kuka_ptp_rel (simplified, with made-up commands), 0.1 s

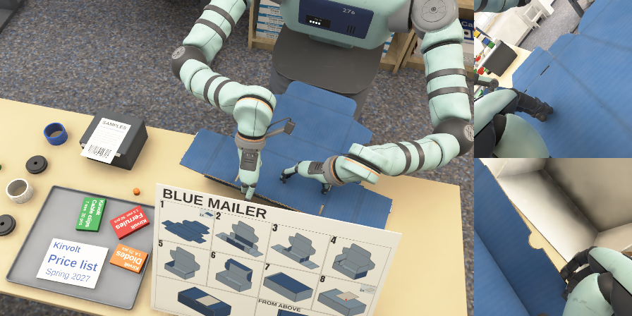R joints 84 33 -40 87 84 -115 85, 641 -57 832, -14 -1 -99, 98 14 -14, 25, tips 13 13 90, 13 66 91, 5 37 62. L joints 74 40 -37 87 118 -96 -12, 573 59 793, 0 -2 -100, 4 100 -2, 81, tips 13 7 103, 18 -89 104, 4 -90 105. Torso joints 105. Base. Camera 1126 69 1717, -52 -17 -84, -34 94 2

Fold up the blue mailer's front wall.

R: GRIP(24.0)
L: GRIP(79.9)
